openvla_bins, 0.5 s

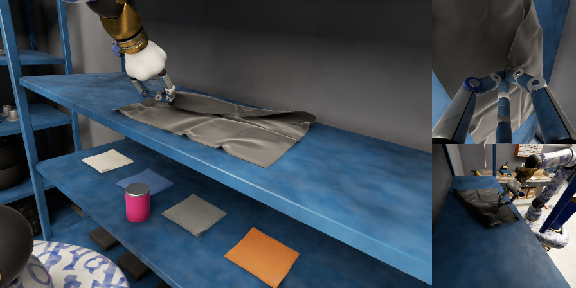R -124 -117 637, 24 54 81, 88 -47 5, 0, tips 0 -5 147, 7 6 148, -6 3 147. Camera 1424, 10 -92 -39

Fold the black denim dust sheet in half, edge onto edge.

114 126 128 110 131 149 95 128 128 128 128 128 128 128 128 128
